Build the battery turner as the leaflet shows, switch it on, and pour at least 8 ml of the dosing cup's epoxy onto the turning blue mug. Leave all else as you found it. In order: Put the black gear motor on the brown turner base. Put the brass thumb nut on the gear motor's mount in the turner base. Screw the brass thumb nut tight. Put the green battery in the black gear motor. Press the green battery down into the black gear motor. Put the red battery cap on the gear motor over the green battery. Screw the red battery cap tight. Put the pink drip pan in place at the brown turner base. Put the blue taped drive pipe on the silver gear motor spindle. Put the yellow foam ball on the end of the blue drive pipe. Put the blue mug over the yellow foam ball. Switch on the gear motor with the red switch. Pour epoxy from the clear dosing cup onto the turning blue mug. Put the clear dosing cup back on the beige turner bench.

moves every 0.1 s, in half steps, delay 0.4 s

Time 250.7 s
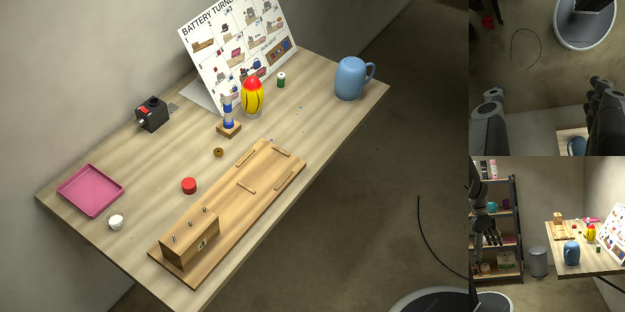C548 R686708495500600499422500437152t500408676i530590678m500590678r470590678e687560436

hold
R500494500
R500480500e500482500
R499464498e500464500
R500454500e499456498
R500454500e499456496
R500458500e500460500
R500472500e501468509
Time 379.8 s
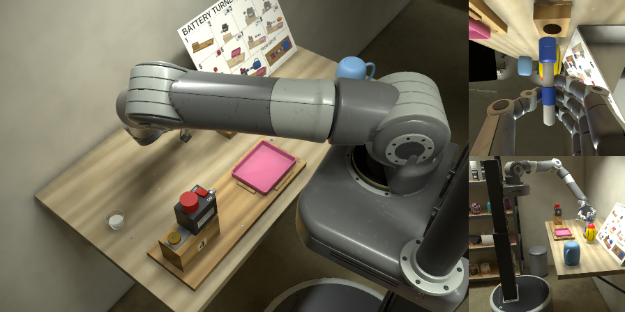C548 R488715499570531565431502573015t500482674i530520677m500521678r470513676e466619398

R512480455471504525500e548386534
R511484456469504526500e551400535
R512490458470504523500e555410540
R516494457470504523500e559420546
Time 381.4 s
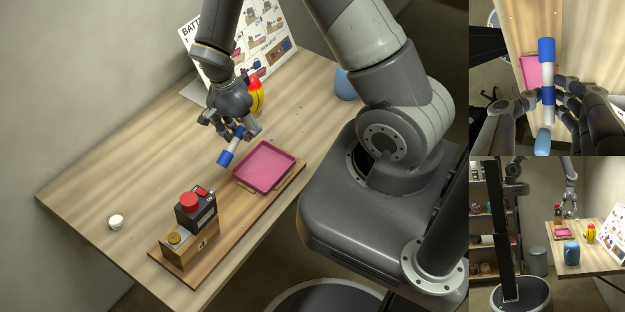C548 R499710459518598501430512570015t500482674i530519678m500521678r470513676e511552428

R507516461473502521500e574526568
R499512464481502515500
R493506469488502511500
R491504477
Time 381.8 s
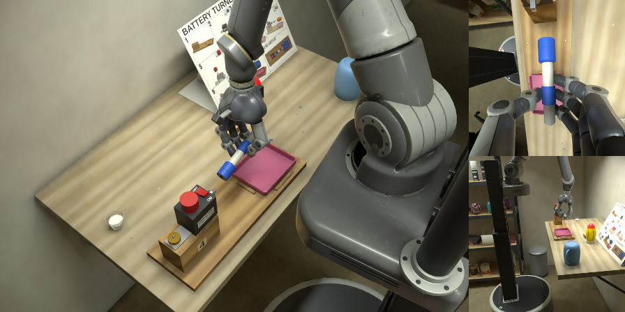C548 R502713450500598480428514568015t500482674i530519678m500521678r470513676e525553441

R494502487
R495500493t500518493i500485494
hold
R500500500
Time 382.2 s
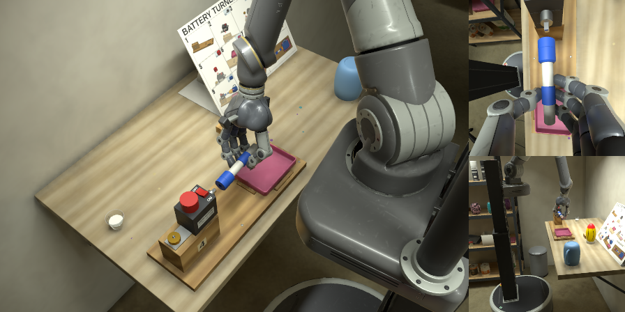C548 R501715442491595469427515567015t500482674i530519678m500521678r470513676e536556451

hold
hold
R499500498498502501500
hold
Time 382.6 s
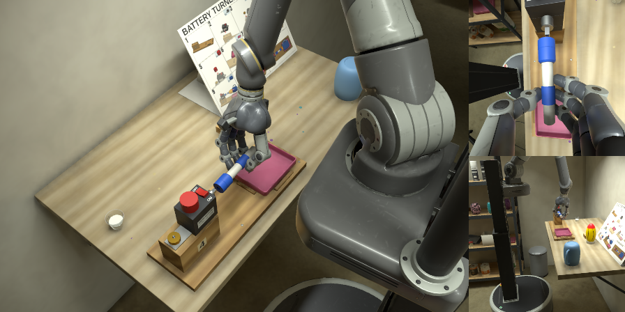C548 R500715441490594469427515567016t500482674i530519677m500521678r470512676e536557451

R498502494500504500500
R494504487
R487502482
R485500481
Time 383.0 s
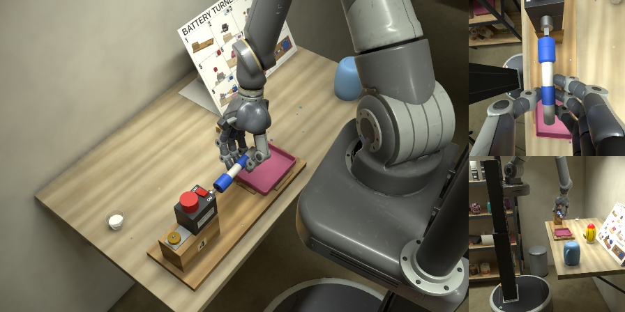C548 R500715441490594468428515568016t500482675i530519677m500521678r470512676e536557451

R481500477
R479500470t500521490i500489496m500486495r500493497
R483500473t500520491i500487496m500486496r500494498
R491498487m500493499r500495499
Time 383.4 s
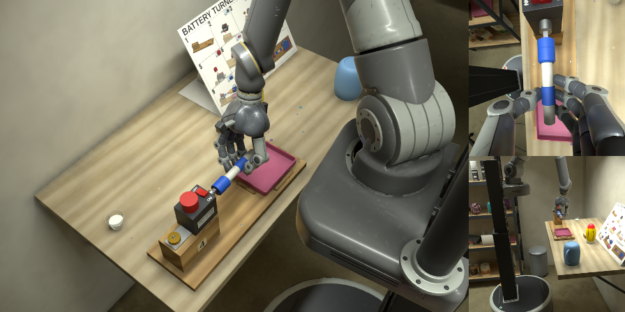C548 R499716439489594469429515569015t500482674i530518677m500520678r470512676e535557451

R499498498t500510496i500496500r500497500
Rt500508497i500497500m500493498r500500501
Rt500505498i500498500m500494499r500502501
Rt500502500i500500501m500496500r500503502
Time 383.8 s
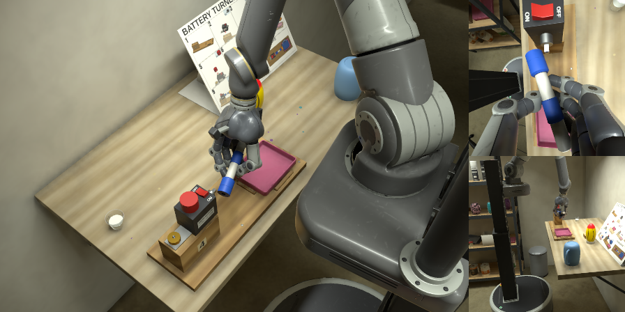C548 R495716435489594468429515569000t500494670i530508674m500512675r470506674e532558450

Rt500498501i500502501m500498500r500504502
R496500498t500497502i500502501m500499500r500504502
R493498493t500497502i500502501m500499500r500503502
R494498492t500497502m500500501
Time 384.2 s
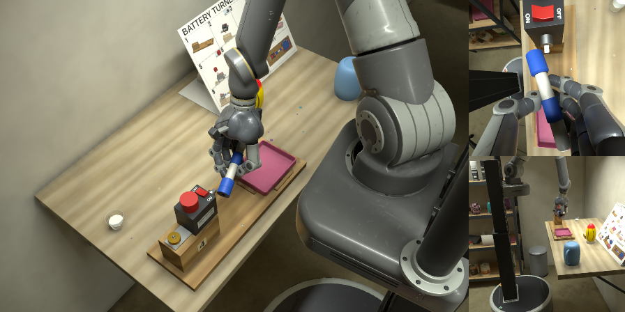C548 R495716435489594468429515569000t500493672i530508675m500512676r470505674e532557450

Rt500497501i500502501r500502501
Rt500498501
Rt500498501
hold
